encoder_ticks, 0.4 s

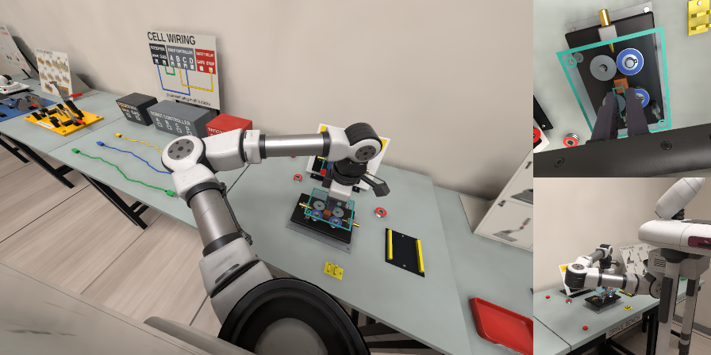R joints -54 98 78 128 77 95 22, 599 -72 111, 0 0 -100, -99 14 0, 11. Torso joints 580. Base. Camera 247 23 552, 66 20 -72, 29 -96 0
1438,3159,2932,3507,2919,3129,2300,11,580,0,0,2048

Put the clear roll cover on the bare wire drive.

1437,3155,2936,3508,2924,3127,2305,0,580,0,0,2048
